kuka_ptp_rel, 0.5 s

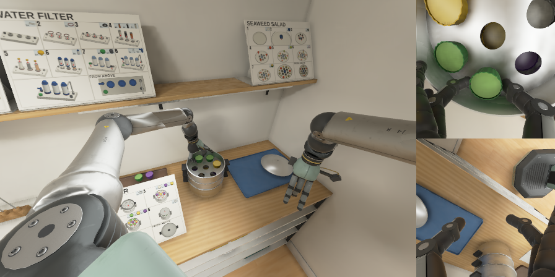R joints 114 2 -126 71 -63 34 -23, 618 -33 281, 0 0 -100, -100 -5 0, 62, tips 0 -41 145, 23 100 132, 0 39 146, -23 100 132. L joints 89 62 -100 79 -68 1 92, 601 461 178, 20 -6 -98, -94 26 -21, 42, tips 0 31 145, 23 -88 140, 0 -28 146, -23 -88 140. Torso joints 888. Base. Head 36 35. Camera 128 54 771, 66 47 -58, 58 -81 0

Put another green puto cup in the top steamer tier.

L: PTP_REL {A1 -0.13, A2 0.02, A3 -0.01, A4 0.01, A5 0.13, A6 -0.04, A7 -0.01}
L: GRIP(44.2)
L: SET_thumb({thumb_x 0.0, thumb_y 4.7, thumb_z 0.9})
L: SET_middle({middle_x 0.0, middle_y -6.3, middle_z 1.1})
